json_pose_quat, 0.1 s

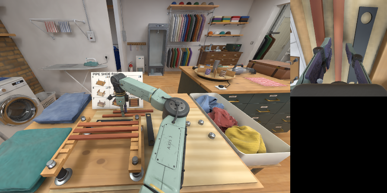R 795 -46 51, 0 0 -100, -97 26 0, 31. Base. Camera 242 -28 510, 81 -26 -52, -31 -95 0
{"arm": {"position": [0.795, -0.046, 0.051], "rotation": [0.000, -0.610, 0.792, 0.000], "gripper": 0.031}, "base": [0.000, 0.000, 0.000]}

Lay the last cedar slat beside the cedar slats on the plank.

{"arm": {"position": [0.794, -0.045, 0.036], "rotation": [0.001, -0.610, 0.793, 0.000]}}
